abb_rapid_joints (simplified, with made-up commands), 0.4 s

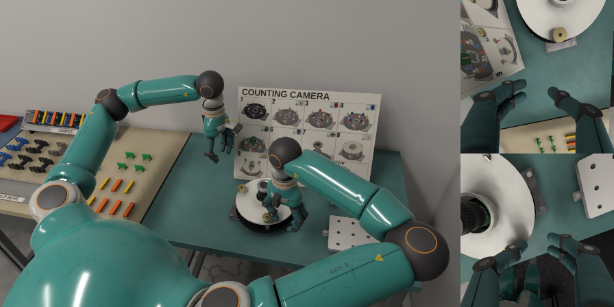R joints 114 72 -68 122 -78 93 -12, 430 -158 79, 1 0 -100, -1 -100 0, 31, tips 0 -24 145, 12 24 147, -12 24 146. L joints 123 56 -68 96 -77 101 -109, 512 100 141, 0 0 -100, -100 -3 0, 33, tips 0 26 145, 12 -25 147, -12 -25 147. Torso joints 359. Base. Camera -59 -406 789, 59 48 -65, 57 -82 -9
T_ROB_R: MoveAbsJ [114.3,71.7,-67.8,122.3,-78.0,92.6,-11.6], v10, fine, tool0;
T_ROB_R: g_MoveTo 30.8;
T_ROB_R: Set_thumb [0.0,-24.2,145.3];
T_ROB_R: Set_index [11.5,23.6,146.7];
T_ROB_R: Set_middle [-11.5,23.6,146.5];
T_ROB_L: MoveAbsJ [122.9,56.4,-67.8,96.1,-76.9,100.7,-108.9], v10, fine, tool0;
T_ROB_L: g_MoveTo 33.3;
T_ROB_L: Set_thumb [0.0,25.5,145.4];
T_ROB_L: Set_index [11.5,-24.8,146.6];
T_ROB_L: Set_middle [-11.5,-24.9,146.8];
Set_torso [358.8];
Set_base [0.0,0.0,0.0];

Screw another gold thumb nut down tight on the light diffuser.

T_ROB_R: MoveAbsJ [115.0,70.1,-67.2,126.8,-77.1,92.4,-5.7], v80, fine, tool0;
T_ROB_R: g_MoveTo 28.4;
T_ROB_R: Set_thumb [0.0,-22.4,145.2];
T_ROB_R: Set_index [11.5,23.8,146.7];
T_ROB_R: Set_middle [-11.5,23.4,146.4];
T_ROB_L: MoveAbsJ [122.9,56.5,-67.8,96.1,-76.9,100.7,-109.0], v10, fine, tool0;
T_ROB_L: g_MoveTo 33.5;
T_ROB_L: Set_thumb [0.0,25.8,145.5];
T_ROB_L: Set_index [11.5,-25.1,146.5];
T_ROB_L: Set_middle [-11.5,-24.6,146.8];
Set_base [-0.1,0.0,0.0];
